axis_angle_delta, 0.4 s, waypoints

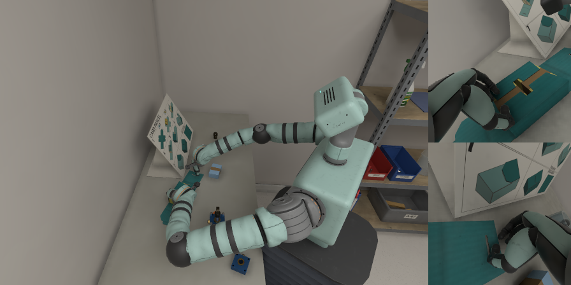R 600 -22 -1, -11 7 -99, 82 -55 -13, 5, tips 15 27 90, 15 52 91, 5 37 62. L 540 180 32, 7 -37 -93, -99 -16 -1, 15, tips 14 -21 90, 14 -60 92, 6 -37 63. Base. Camera -22 689 958, 46 -64 -62, -80 -60 3

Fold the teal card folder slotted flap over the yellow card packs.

right position: -0.1 0.5 0.5; rotation: 0.32 0.81 0.49 0.3; thumb: 0.0 0.0 0.1; index: 0.0 0.0 0.1; middle: 0.0 0.0 0.1
left position: -0.1 0.0 -0.7; rotation: -0.16 -0.58 0.80 0.1; gripper: 1.5; thumb: 0.0 0.0 0.0; index: 0.1 0.3 -0.1; middle: 0.0 0.0 -0.1
base: 0.0 0.0 0.0
